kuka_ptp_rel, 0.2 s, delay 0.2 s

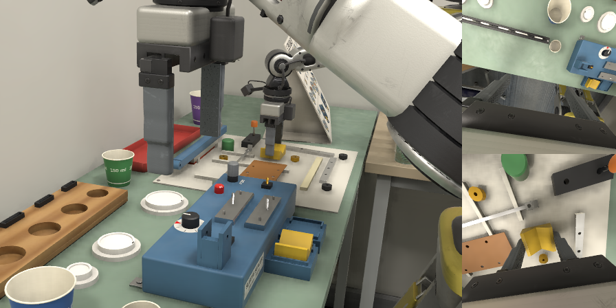R joints 69 76 -84 98 -98 77 26, 403 -417 852, 0 -1 -100, -5 -100 1, 55. L joints 157 86 -127 116 -72 115 -147, 303 393 1112, 0 0 -100, 0 -100 0, 110. Torso joints 409. Base. Camera 122 837 1261, 28 -90 -32, -95 -31 4

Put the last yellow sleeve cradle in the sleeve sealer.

R: PTP_REL {A1 3.31, A2 0.86, A3 2.92, A4 2.46, A5 1.90, A6 6.00, A7 1.22}
R: GRIP(44.7)
